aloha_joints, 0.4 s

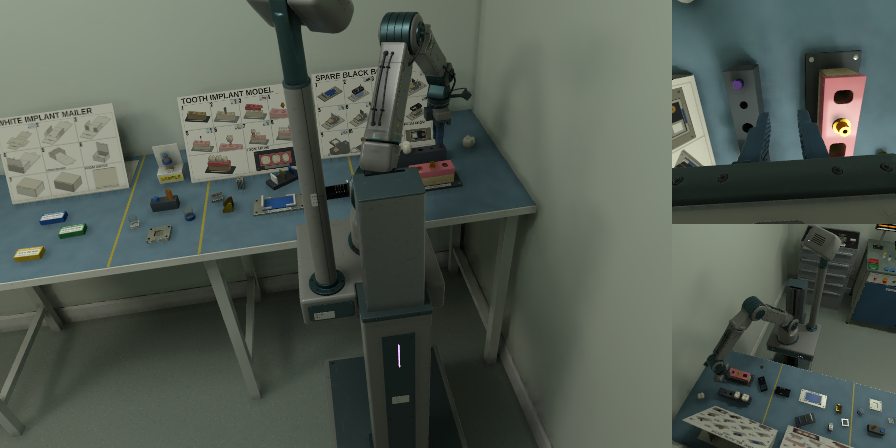R joints 26 34 -7 101 5 45 -128, 503 -266 122, 0 0 -100, -100 -5 0, 28. Torso joints 580. Base. Camera -993 124 1032, 78 -1 -63, -9 -99 -10
[0.452, 0.591, -0.115, 1.766, 0.085, 0.793, -2.229, 0.25, 0.580, 0.000, 0.000, 0.000]

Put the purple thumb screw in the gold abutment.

[0.452, 0.763, -0.109, 1.531, 0.090, 0.852, -2.177, 0.34, 0.580, 0.000, 0.000, 0.000]
